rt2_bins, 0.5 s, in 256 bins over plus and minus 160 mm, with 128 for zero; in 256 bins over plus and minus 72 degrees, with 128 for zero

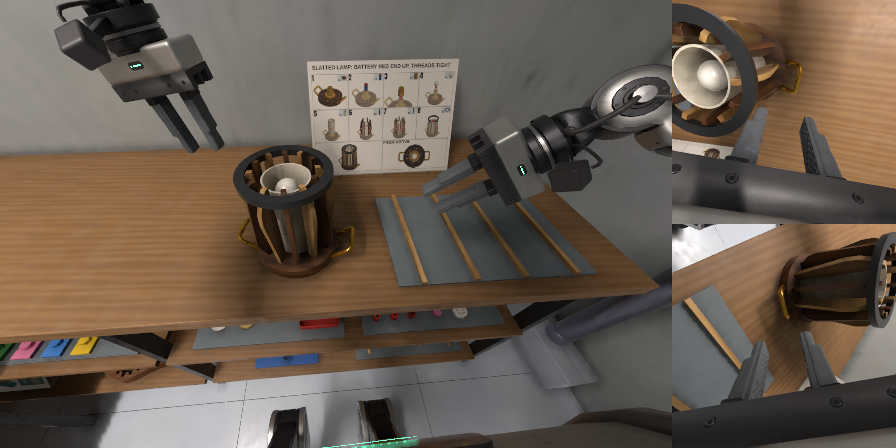R 380 -194 183, 16 70 -70, 16 68 71, 35. L 466 170 248, -4 -17 -98, 21 96 -18, 36. Base. Head -5 48. Camera 118 -7 425, 67 -6 -74, -9 -100 0

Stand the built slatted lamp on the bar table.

0 136 157 97 130 127 128 171 138 169 89 95 136 127 171 128 128 128 128 128
